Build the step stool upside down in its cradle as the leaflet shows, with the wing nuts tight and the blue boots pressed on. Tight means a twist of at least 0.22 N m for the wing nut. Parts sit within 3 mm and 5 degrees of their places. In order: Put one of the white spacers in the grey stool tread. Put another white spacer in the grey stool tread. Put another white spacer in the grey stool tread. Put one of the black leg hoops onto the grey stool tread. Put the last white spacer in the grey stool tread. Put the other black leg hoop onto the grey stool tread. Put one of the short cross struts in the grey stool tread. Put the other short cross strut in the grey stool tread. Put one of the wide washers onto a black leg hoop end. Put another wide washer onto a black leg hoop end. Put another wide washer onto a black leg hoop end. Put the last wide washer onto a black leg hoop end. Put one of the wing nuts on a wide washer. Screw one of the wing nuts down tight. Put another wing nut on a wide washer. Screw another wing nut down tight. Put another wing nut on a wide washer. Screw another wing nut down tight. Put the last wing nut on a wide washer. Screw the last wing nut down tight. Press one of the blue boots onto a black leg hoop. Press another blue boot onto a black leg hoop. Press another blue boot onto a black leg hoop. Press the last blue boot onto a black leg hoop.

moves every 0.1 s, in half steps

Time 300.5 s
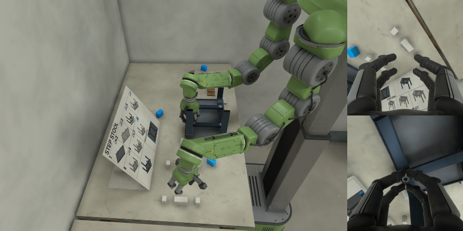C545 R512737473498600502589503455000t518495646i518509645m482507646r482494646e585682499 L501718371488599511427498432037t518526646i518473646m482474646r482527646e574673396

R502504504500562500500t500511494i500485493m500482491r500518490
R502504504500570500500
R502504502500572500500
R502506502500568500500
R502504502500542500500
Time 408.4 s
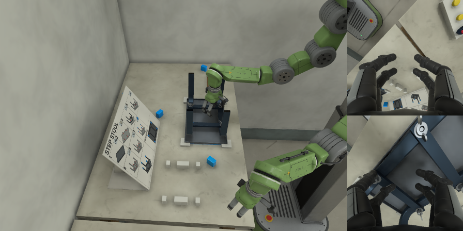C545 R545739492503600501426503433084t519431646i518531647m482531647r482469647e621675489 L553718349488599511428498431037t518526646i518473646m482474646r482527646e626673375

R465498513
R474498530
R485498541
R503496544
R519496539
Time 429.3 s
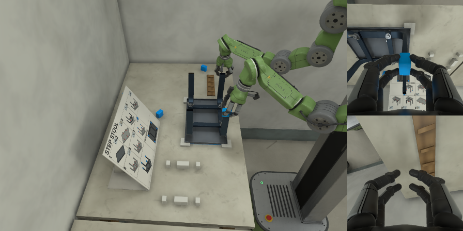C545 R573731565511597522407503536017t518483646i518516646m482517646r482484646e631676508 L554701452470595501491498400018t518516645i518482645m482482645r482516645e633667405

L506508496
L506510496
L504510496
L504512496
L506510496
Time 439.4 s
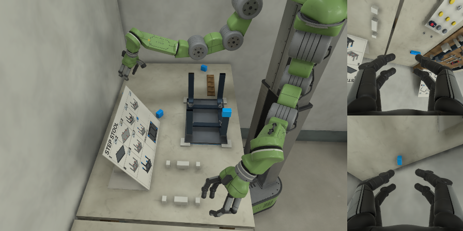C545 R431700531471594519453503412044t518470646i518530646m482530647r482470646e525660525 L522690337447582480534498406041t518529646i518471647m482471646r482528646e595669408

B498496500
B493486500
B486472501
B480460502
B477454502
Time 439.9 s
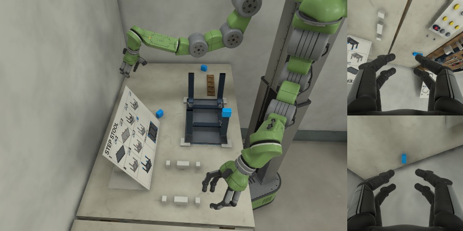C545 R432699537471594520453504412044t518470646i518530646m482530647r482470646e527660537 L524691343447583480534499406041t518529646i518471647m482471646r482528646e597669419

B477455501
L500496504 B481463501
B488476501
hold
hold
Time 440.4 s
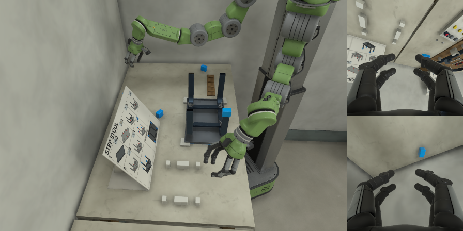C545 R435700562470594518453502412044t518470646i518530646m482530647r482470646e528660554 L527688368447582478535498406041t518529646i518471647m482471646r482528646e599669437

hold
hold
hold
hold
hold
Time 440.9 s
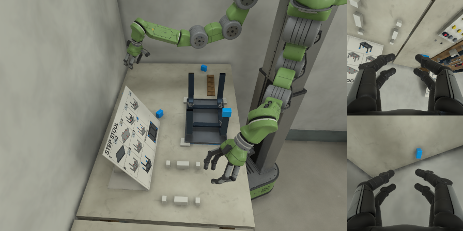C545 R434700558470594519453503412044t518470646i518530646m482530647r482470646e529660554 L527690365447582479535498406041t518529646i518471647m482471646r482528646e599669437

hold
hold
hold
hold
R504502502 L504502502
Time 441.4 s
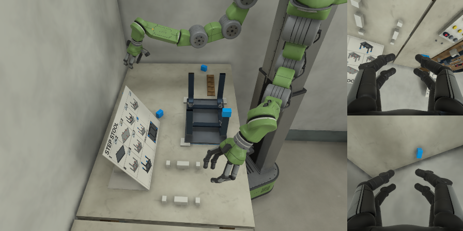C545 R434700558470594519453503412044t518470646i518530646m482530647r482470646e528660554 L527690365448583479535499406041t518529646i518471647m482471646r482528646e599669436

R504512506e498514500 L504510506e498514500
R502526506e496528500 L502524506e498528498
R502540504e496538500 L502536504e498540498
R500548500e498542500 L500548500e498544500
R500550500e500546500 L500552498e500546500
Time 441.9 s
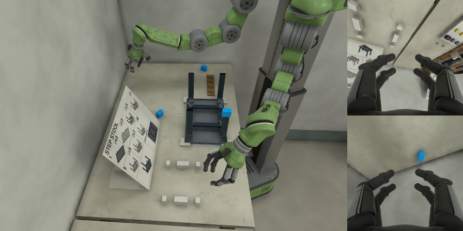C545 R434708559471594518453503412044t518470646i518530646m482530647r482470646e529668554 L527698365447582479535498406041t518529646i518471647m482471646r482528646e599677437

R502548500e498546500 L502550500e500546500
R504542502e498544500 L502542502e500544500
R504540502e498542500 L502538504e498542498
R502540502e496542498 L502538504e498542498
R502544502e496542498 L502544502e498544498
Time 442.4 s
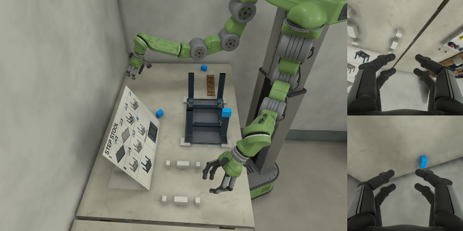C545 R435720559470594519453503412044t518470646i518530646m482530647r482470646e529680554 L527710365447582479535498406041t518529646i518471647m482471646r482528646e599689437

R500542500e498542500 L502544500e498544498
R502540500e498542500 L502540500e498542498
R502538500e498542500 L502538500e498542498
R502540502e498542500 L502540502e498544498
R502544502e498542500 L502542502e498544498
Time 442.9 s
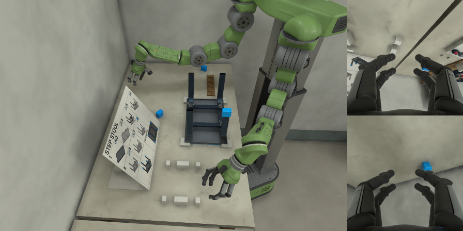C545 R434731558470594519453503412044t518470646i518530646m482530647r482470646e529692554 L527721365447583479535498406041t518529646i518471647m482471646r482528646e599700437

R502540502e498540500 L502540502e498542498
R502530502e496536498 L502530502e498536496
R502516502e496524498 L502516502e498524496
hold
hold
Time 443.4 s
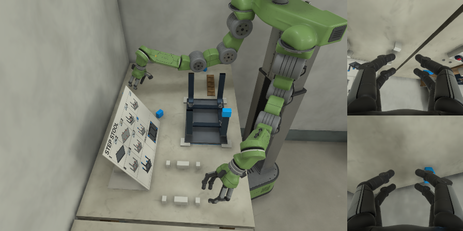C545 R434738559470594519453503412044t518470646i518530646m482530647r482470646e529699554 L527728365447582479535498406041t518529646i518471647m482471646r482528646e599708436

hold
hold
hold
R479490490498498496500
R458482477496498494500
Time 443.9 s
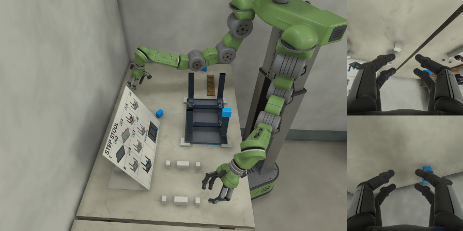C545 R431737557472594517454503411044t518470646i518530646m482530647r482470646e527698554 L527728365447582479535498406041t518529646i518471647m482471646r482528646e599708436

R443478462496502494500 L500500500
R442484454498504494500
R454490455498506498500
R471498462498506502500
R486502477500506502500
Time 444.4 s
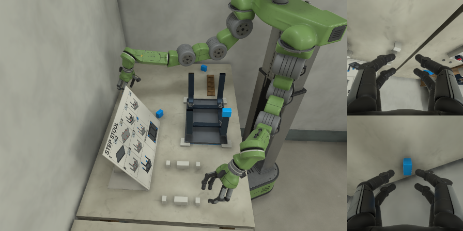C545 R419735547476596517450503413044t518470646i518530646m482530647r482470646e512684548 L527729365447583479535498406041t518529646i518471647m482471646r482528646e599708436

R495500490
R500502498
hold
hold
hold
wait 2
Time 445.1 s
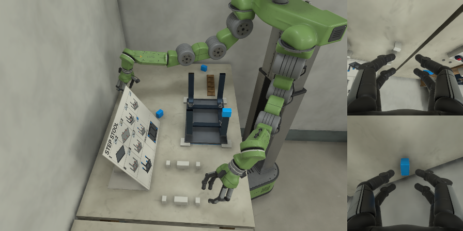C545 R419736546476595517449503414044t518470646i518530646m482530647r482470646e511683547 L527729365447583479535498406041t518529646i518471647m482471646r482528646e599708436

R502496502
R502494504
hold
R504498502
hold
hold
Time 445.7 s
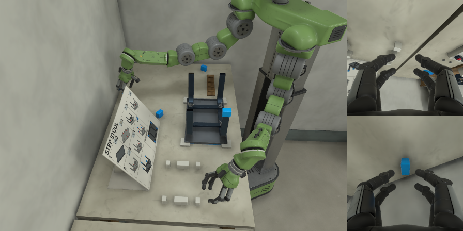C545 R419735546476595517449503414044t518470646i518530646m482530647r482470646e511683547 L527729365447583479535498406041t518529646i518471647m482471646r482528646e599708436

R502514500
R500532500
R500540502
R498538502
R498536502
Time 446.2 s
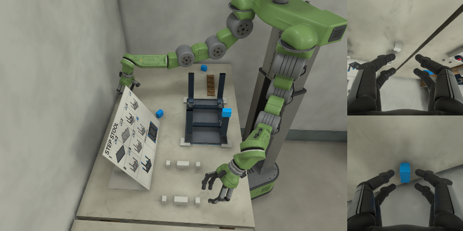C545 R418744546476595518449503414044t518470646i518530646m482530647r482470646e511685547 L527729365447583479535498406041t518529646i518471647m482471646r482528646e599708436

R500530502
R502520502
R502510500
R502502500
hold
hold
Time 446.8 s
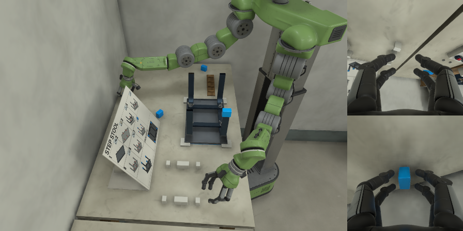C545 R418748546476595517449503414044t518470646i518530646m482530647r482470646e511686547 L527729365447583479535498406041t518529646i518471647m482471646r482528646e599708436

Rt500505500i500495500m500495500r500505500
Rt500511500i500489500m500489500r500511500
Rt500512500i500488500m500488500r500512500
Rt500511500i500489500m500489500r500512500
Rt500504499i500494498m500494498r500506498
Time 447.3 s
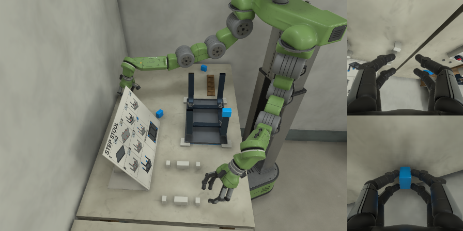C545 R418748546476595517449503414022t518482647i518519647m482519647r482481647e511686547 L527729365447583479535498406041t518529646i518471647m482471646r482528646e599708436

Rt500513494i500480491m500481492r500519492
Rt500522488i500467482m500468482r500532483
Rt500526486i500463479m500464479r500536479
hold
Rr500535480
Rr500535481
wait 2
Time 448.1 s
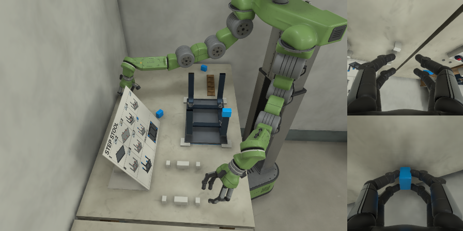C545 R418748546476595517449503414018t518484645i518518646m482517645r482483645e511686547 L527729365447583479535498406041t518529646i518471647m482471646r482528646e599708436

R504474500
R506448496498498498500
R513424485496492494500
R520412474493486489500
R525406462493480487500
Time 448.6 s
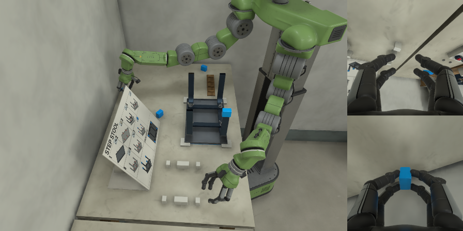C545 R420734543478597513454502411018t518484645i518518646m482517645r482483645e511681547 L527729365447583479535498406041t518529646i518471647m482471646r482528646e599708436

R529410456495476488500
R538418447497474488500
R546422442497472490500
R553422438500472494500
R559424435500472496500
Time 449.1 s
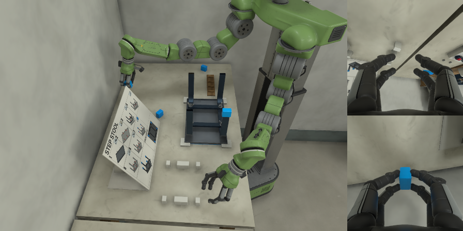C545 R430713528483598506477502403018t518484645i518518646m482517645r482483645e513672542 L527729365448583479535498406041t518529646i518471647m482471646r482528646e599708436

R563430435500472500500
R565436435500470502500
R563442433500470502500
R559444429500472504500
R550448422500474504500
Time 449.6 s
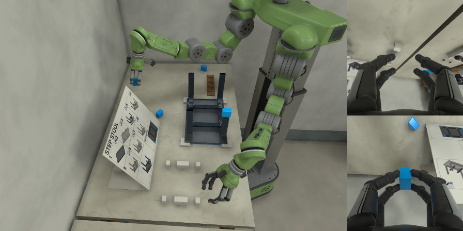C545 R445696510479598501503502400018t518484645i518518646m482517645r482483645e524668535 L527729365447583479535498406041t518529646i518471647m482471646r482528646e599708436

R543452412500476504500
R528458403500478504500e513458457 Le498502498
R518466398498480506500e506460451 Le498504498
R510472397496482506500
R504478395496482506500
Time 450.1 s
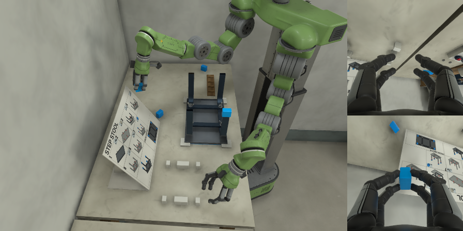C545 R451686486475597498520503402018t518484645i518518646m482517645r482483645e527659523 L527729365447583479535498406041t518529646i518471647m482471646r482528646e599709436

R500482398496484506500
R500486404496486506500
R500488424496488506500
R502488446496490504500
R502492472
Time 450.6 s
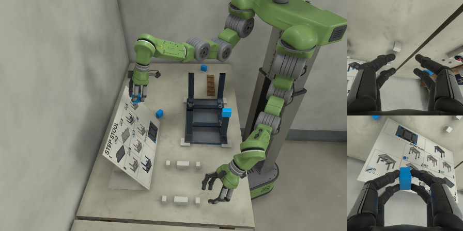C545 R451682460472596493533503406018t518484645i518518646m482517645r482483645e524653511 L527729365447583479535499406041t518529646i518471647m482471646r482528646e599709436

R501498490498498502500
hold
hold
hold
hold
hold
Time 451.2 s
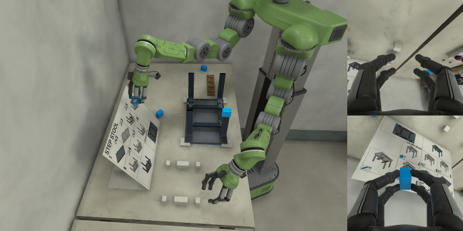C545 R451682458471595492534502406018t518484645i518518646m482517645r482483645e524653510 L527729365447583479535499406041t518529646i518471647m482471646r482528646e599708436

R500498506
hold
hold
hold
B497500498
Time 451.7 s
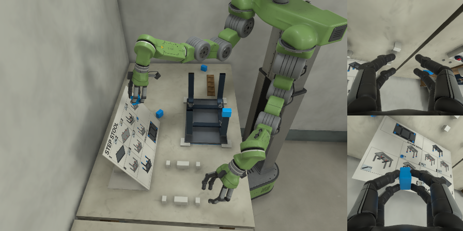C545 R450682459471595492534502406018t518484645i518518646m482517645r482483645e524653510 L527729365447583479535499406041t518529646i518471647m482471646r482528646e599708436

B489502491
B478505482
B467508472
B457511464
B448513457
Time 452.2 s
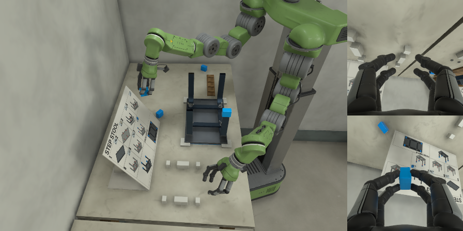C545 R461682476470595494525502403018t518484645i518518646m482517645r482483645e538653519 L529729376446583484526498403041t518529646i518471647m482471646r482528646e606709440

B442515451
B437517447
B435518445
B435518445
B438517447
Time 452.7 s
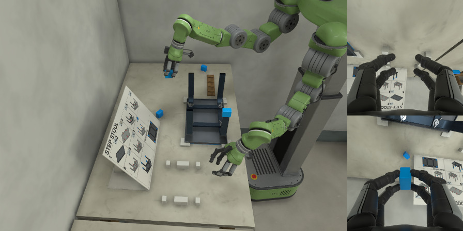C545 R491682509470595500506502400018t518484645i518518646m482517645r482483645e573653536 L538728397444582495506498400041t518529646i518471647m482471646r482528646e625708445

B441515450
B448513456
B456511463
B465509471
B476506479
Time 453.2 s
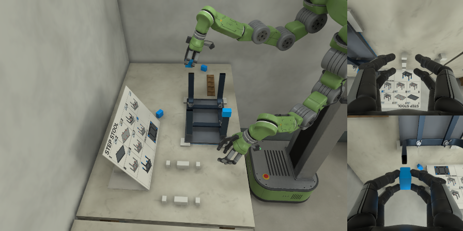C545 R515682527470595504493502400018t518484645i518518646m482517645r482483645e602653544 L546728411443582503493498400041t518529646i518471647m482471646r482528646e640708446

B488503489
hold
R496502504
hold
hold
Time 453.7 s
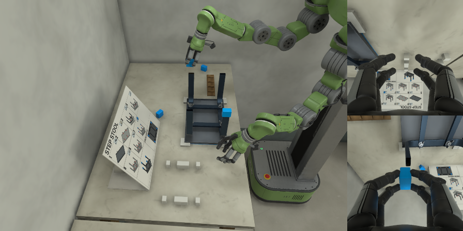C545 R516683530470595505491502400018t518484645i518518646m482517645r482483645e606653545 L546729413444583504491498400041t518529646i518471647m482471646r482528646e642708446

hold
hold
hold
hold
hold
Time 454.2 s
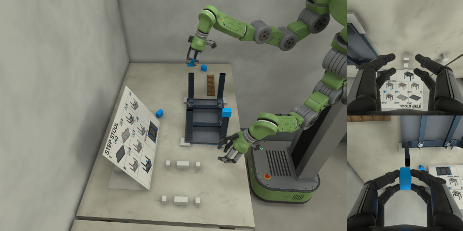C545 R517682530470595505491502400018t518484645i518518646m482517645r482483645e606653545 L547729412444582504491499400041t518529646i518471647m482471646r482528646e642708446

hold
R508510497
R511524493
R511530493500498500500
R508526497
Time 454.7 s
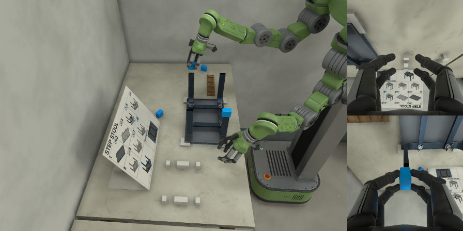C545 R519687528470595505491502400018t518484645i518518646m482517645r482483645e607657544 L547729412444582504491499400041t518529646i518471647m482471646r482528646e642708446

R504516500
R504510500
hold
hold
hold
hold
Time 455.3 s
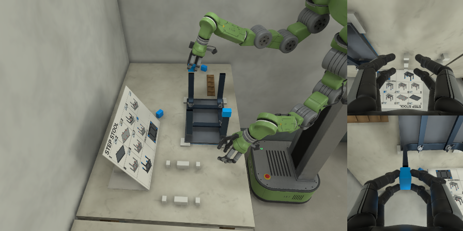C545 R519689528470595505492502400018t518484645i518518646m482517645r482483645e608659544 L547729413444582504491499400041t518529646i518471647m482471646r482528646e642708446

R502500502
R500504502
R500508502500498500500
R502508502
R502508502
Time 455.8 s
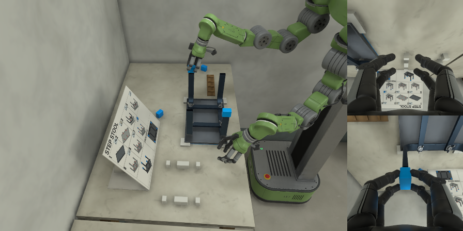C545 R518691528470595505492502400018t518484645i518518646m482517645r482483645e607660544 L546729413444583504491499400041t518529646i518471647m482471646r482528646e642708446

R502510502
R502510504
R502510504
R502510502i500463478r500534481
R504510500
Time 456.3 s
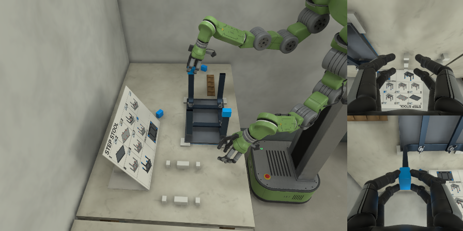C545 R518694528470595504492502400016t518485645i518517645m482517645r482483645e607662544 L546729413444583504491499400041t518529646i518471647m482471646r482528646e642708446

R504512502t500523488i500464479
R504516502r500535481
R504520502
R504524502m500465481
R500500502500500500500
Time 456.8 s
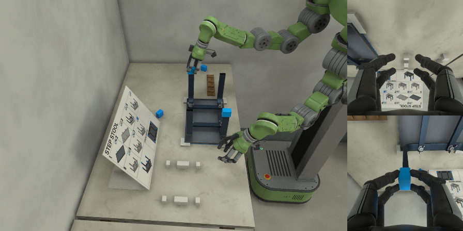C545 R518694528469595504492502400017t518484645i518517645m482516645r482482645e608663544 L547729413444582504491499400041t518529646i518471647m482471646r482528646e642708446

R502500502i500465481m500465481r500536480
hold
hold
hold
hold
hold
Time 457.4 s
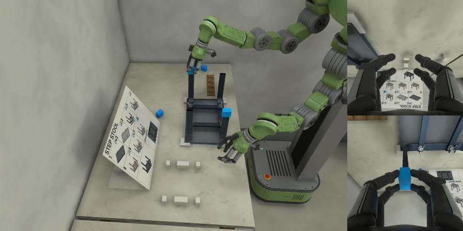C545 R518694528469595504492502400018t518483645i518517645m482517645r482483645e608663544 L547729413444582504491499400041t518529646i518471647m482471646r482528646e642708446

R506500500502500498500
R506496500
R506496500
R504498502
R504504502
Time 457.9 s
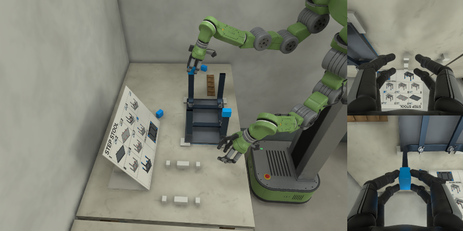C545 R518693527470595505492503400018t518483645i518517645m482517645r482483645e608662544 L546729413444583504491499400041t518529646i518471647m482471646r482528646e642708446

R504508500
R506510500
R504514500
R504516502
R504518502
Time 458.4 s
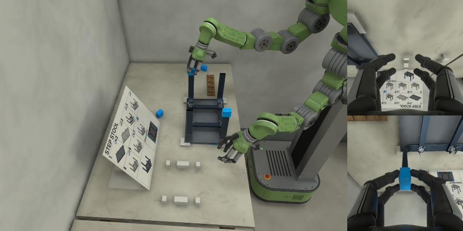C545 R518696527470595505492503400018t518483645i518517645m482517645r482483645e608664544 L546729413444583504491499400041t518529646i518471647m482471646r482528646e642708446

R504510502i500464479m500464480r500535481
R506508502
R506510504
R504512502
R504514502
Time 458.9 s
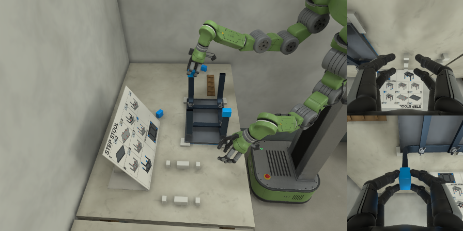C545 R518699527470595505492503400018t518483645i518517645m482517645r482483645e608666544 L546729413444583504491499400041t518529646i518471647m482471646r482528646e642708446

R504510502
R504506502
R504506502
R504506502
R504506502
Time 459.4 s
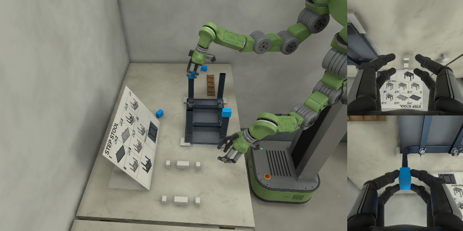C545 R518700527470595505492503400018t518483645i518517645m482517645r482483645e608667544 L547729413444582504491499400041t518529646i518471647m482471646r482528646e642708446

R504508502
R504510502
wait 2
Rt500518492i500473487m500474487r500525488
R504506502t500505498i500491497m500492497r500508497
Rt500499500i500501500m500501500r500499500
Rt500499500i500501500m500501500
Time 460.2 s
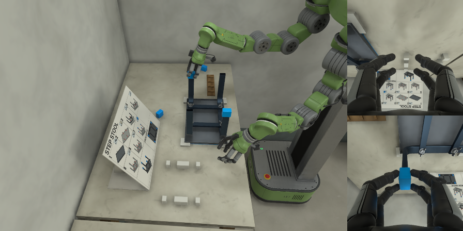C545 R518701527470595505492503400021t518481645i518519646m482518645r482481646e608667544 L547729413444582504491499400041t518529646i518471647m482471646r482528646e642708446

Rt500499500i500501500m500501500r500499500
R504502502t500498500i500502500m500502500r500499500
R504482502t500494500i500507500m500507500r500494500
R504462504t500490501i500510501m500510501r500489501
R509446513498502500500t500492501r500491501
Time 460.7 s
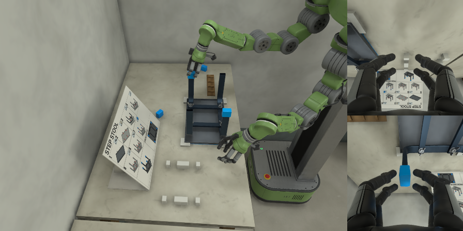C545 R518697528470595505492503400038t518473646i518527646m482526646r482473646e608665544 L546729412444583504491499400041t518529646i518471647m482471646r482528646e642708446

R518444529500504500500
R528458554500508498500r500499500
R536482575500510498500m500501500
R539510589500514498500
R540532595500516498500
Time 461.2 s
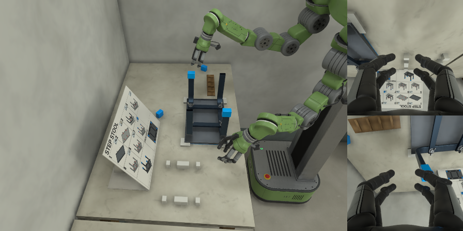C545 R526691544471595507483502401043t518470646i518529647m482529646r482470647e612666551 L547729413444582504491499400041t518529646i518471647m482471646r482528646e642708446

R540546597502518498500e532546544
R540554595502518498500e537544541
R534560594502518498500e531548540 Le498498500
R528564594500518498500
R524566594500518498500
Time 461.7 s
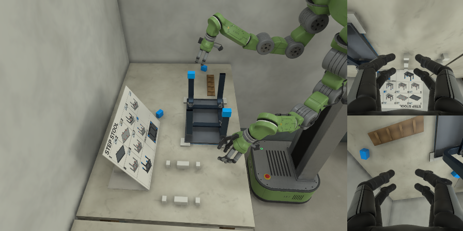C545 R535707569473596511468502405043t518470646i518529647m482530646r482470647e621679562 L547729412444582504491499400041t518529646i518471647m482471646r482528646e642708446

R524564594502518500500
R527562592502518500500
R529558592502518500500
R527560590500518500500
R523562586500518500500
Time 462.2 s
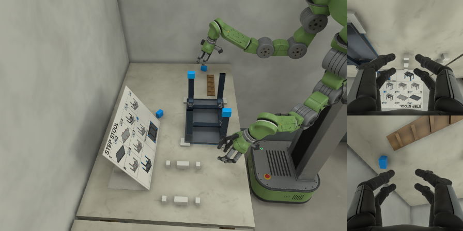C545 R541723593476596516453502412043t518470646i518529647m482530646r482470647e628691571 L547729413444582504491499400041t518529646i518471647m482471646r482528646e642708446

R523562584500518500500
R523556582502516500500
R522544569502514500500
R516530551500510500500
R510516529500506500500
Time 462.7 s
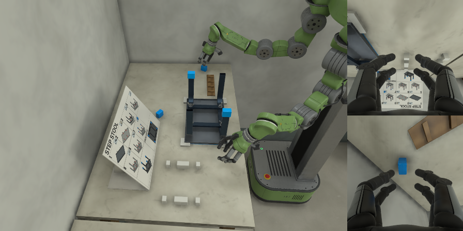C545 R546735610478596519443503418043t518470646i518529647m482530646r482470647e631698578 L546729413444583504491498400041t518529646i518471647m482471646r482528646e642708446

R507506513
R502500506
R502498502
hold
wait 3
R502498498
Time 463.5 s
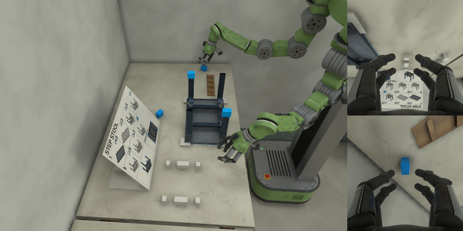C545 R546736612478596519442503419043t518470646i518529647m482530646r482470647e632699578 L547729413444583504491498400041t518529646i518471647m482471646r482528646e642708446

R500498498
hold
R502500500
hold
hold
